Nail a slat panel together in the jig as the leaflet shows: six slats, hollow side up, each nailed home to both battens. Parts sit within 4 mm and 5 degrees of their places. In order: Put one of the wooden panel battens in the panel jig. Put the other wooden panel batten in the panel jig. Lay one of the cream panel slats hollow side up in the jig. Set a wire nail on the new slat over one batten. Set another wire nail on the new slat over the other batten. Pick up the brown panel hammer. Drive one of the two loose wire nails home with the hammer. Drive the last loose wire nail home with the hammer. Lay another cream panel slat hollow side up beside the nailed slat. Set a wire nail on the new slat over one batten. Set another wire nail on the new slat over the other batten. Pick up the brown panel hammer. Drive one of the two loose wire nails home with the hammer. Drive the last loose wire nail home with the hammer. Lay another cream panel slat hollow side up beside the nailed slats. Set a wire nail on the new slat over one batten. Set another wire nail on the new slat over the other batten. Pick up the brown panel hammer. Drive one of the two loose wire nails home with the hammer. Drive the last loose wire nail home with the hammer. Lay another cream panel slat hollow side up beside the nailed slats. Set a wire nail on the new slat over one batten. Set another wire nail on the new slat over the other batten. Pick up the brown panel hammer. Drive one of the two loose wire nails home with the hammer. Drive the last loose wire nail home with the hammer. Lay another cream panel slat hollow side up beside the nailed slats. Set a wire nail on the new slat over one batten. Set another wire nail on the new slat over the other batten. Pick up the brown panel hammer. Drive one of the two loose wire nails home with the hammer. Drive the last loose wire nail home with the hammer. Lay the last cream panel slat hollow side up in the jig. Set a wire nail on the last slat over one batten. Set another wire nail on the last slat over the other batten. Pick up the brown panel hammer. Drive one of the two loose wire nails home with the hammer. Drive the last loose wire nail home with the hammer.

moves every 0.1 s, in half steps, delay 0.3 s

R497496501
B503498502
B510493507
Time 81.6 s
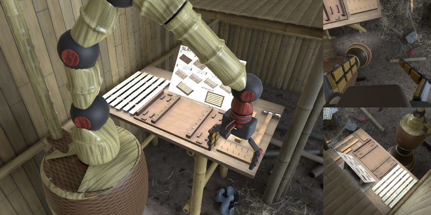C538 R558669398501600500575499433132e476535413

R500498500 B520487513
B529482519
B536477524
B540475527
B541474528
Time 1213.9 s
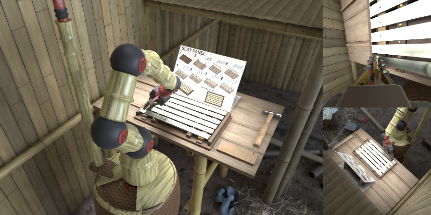C538 R480716532455580541567560456003e473595433

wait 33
R491526498
R493520499499500499500
R493516499
R496510499500500500500
R496506499
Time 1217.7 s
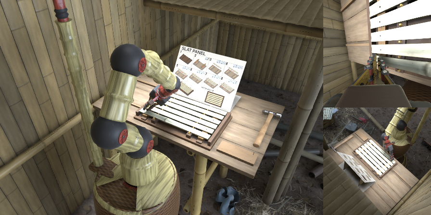C538 R480716532456580541567560456003e473595433

R496502499
R496500499
R496500499501500501500
hold
hold
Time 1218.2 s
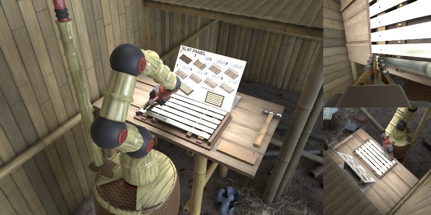C538 R480716532456580541567560456003e473595432

R497500500
R497500500500500500514
R497500500501500501506
hold
hold
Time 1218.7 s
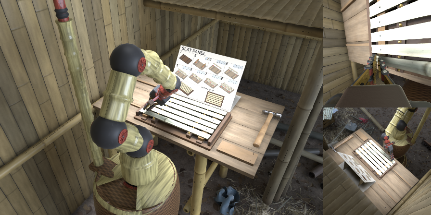C538 R480716532456580541567560456003e473595432

R499498499
hold
hold
hold
R504486493
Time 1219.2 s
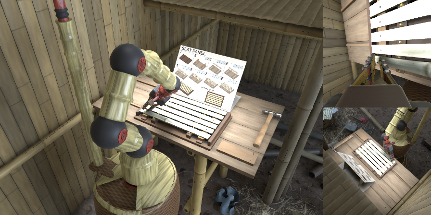C538 R480716533455579541567560456012e473596432

R511472488
R516452485
R522444482499500499503
R549454469497500497500
R579474455497500495500
R597492450495500493500
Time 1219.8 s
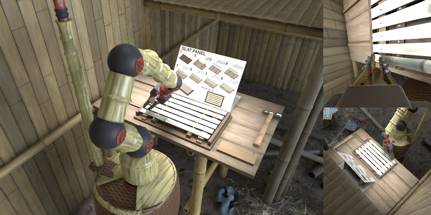C538 R482711531455579542567561457012e471594429

R602502448494498492496
R603506447494498492500
R601506445492500491500
R601506445492500491506
R603506447494500489500
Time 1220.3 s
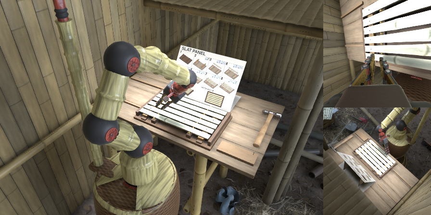C538 R498705522458582540569557455015e470592429

R601508445492500491500
R601508445492500491500
R603506447494500489500
R603506447494500489500
R601506445495502490500
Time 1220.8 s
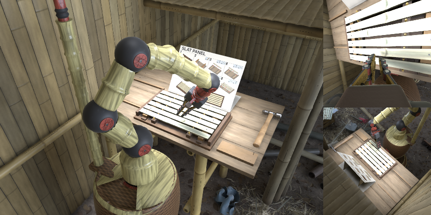C538 R525707508464586536573550453011e478591436

R601506445494502492500
R603506447492500491500
R602506448494500489500
R600506447494500489500
R601506445494500489500
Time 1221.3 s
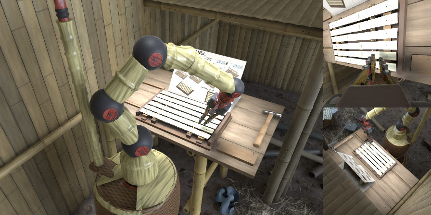C538 R555709493470590532576542450011e491592440

R603506447494500489500
R602506448492500491500
R600506447492500491500
R600506447494500489500
R596508446495500490500
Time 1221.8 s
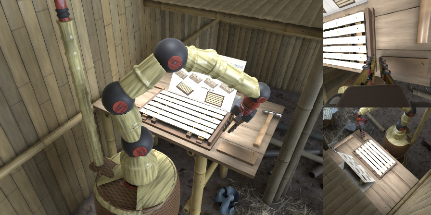C538 R581711479477593527579534449011e508596441

R585512447495500490500
R546530448
R508542454497502495500
R488542465
R487530481
